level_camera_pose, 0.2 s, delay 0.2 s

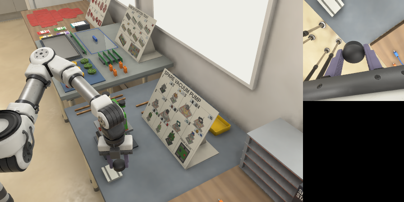R -140 746 625, 0 100 0, 100 0 3, 44. Base. Camera 953, -2 60 80, 100 3 0
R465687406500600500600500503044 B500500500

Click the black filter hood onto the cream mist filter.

R463667415500600500600500503034
